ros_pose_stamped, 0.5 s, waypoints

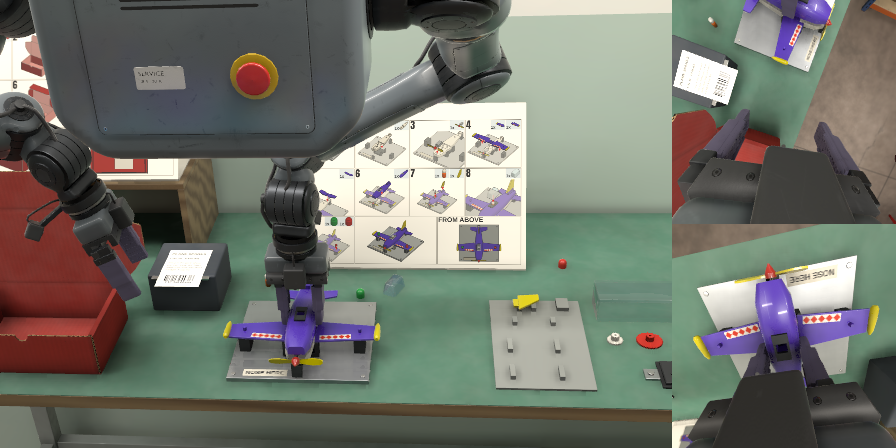R 268 -19 863, 0 -1 -100, -1 100 -1, 43. L 207 224 983, 6 -34 -94, -99 -17 0, 94. Base. Camera -936 -234 1737, 86 11 -50, 9 -99 -5
right_pose: {position: {x: 0.2676, y: -0.0188, z: 0.8631}, orientation: {x: -0.004, y: 1.000, z: -0.003, w: 0.001}}
right_gripper: {position: 0.0432}
left_pose: {position: {x: 0.2066, y: 0.2245, z: 0.9826}, orientation: {x: 0.753, y: -0.634, z: 0.133, w: 0.111}}
left_gripper: {position: 0.0940}
base: {forward: 0.0000, left: 0.0000, turn_left: 0.000}

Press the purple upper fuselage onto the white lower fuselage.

right_pose: {position: {x: 0.2674, y: -0.0169, z: 0.8571}, orientation: {x: 0.000, y: 1.000, z: -0.003, w: 0.002}}
right_gripper: {position: 0.0268}
left_pose: {position: {x: 0.2066, y: 0.2244, z: 0.9836}, orientation: {x: 0.753, y: -0.634, z: 0.133, w: 0.111}}
base: {forward: -0.0004, left: 0.0001, turn_left: 0.000}
